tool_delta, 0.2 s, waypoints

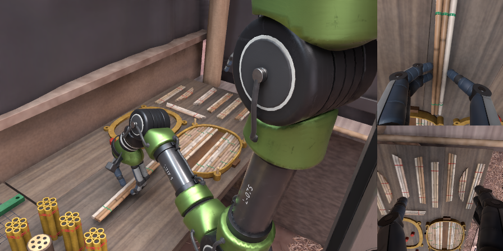R 250 513 1254, 0 100 0, 90 0 -43, 126, tips 0 -75 146, 12 74 147, -12 74 147. L -131 640 706, 0 100 0, -87 0 49, 26, tips 0 22 145, 12 -22 146, -12 -21 147. Base. Camera 675, 3 53 85, 100 -5 0

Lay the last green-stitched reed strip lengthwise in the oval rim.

R500500500 L489483497500500501486t500497499i500502500m500503499 B500500500
